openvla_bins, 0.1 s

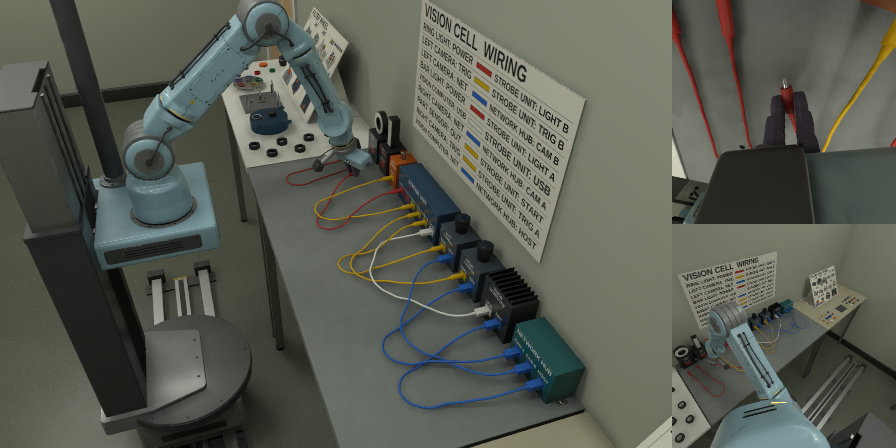R 46 -154 1563, 24 62 75, 69 43 -58, 10. Base. Camera 863, -1 -80 -61

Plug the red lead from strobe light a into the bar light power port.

131 126 129 129 136 135 0 128 128 128
